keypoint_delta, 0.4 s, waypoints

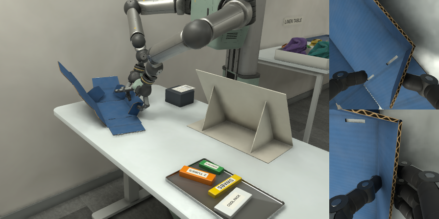R -169 572 1533, -27 95 -15, 84 31 45, 0, tips 0 -11 145, 23 8 146, 0 5 147, -23 2 146. L -141 540 1357, -44 86 25, 74 51 -43, 41, tips 0 30 129, 23 -102 130, 0 -28 131, -23 -101 130. Base. Camera 1361, 1 38 92, 100 -2 0

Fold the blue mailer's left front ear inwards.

R500500500501500498501500498t500513494i500492496m500492496r500493496 L487498518492495509502496508t500498500i500498498m500500500r500498498 B500500500
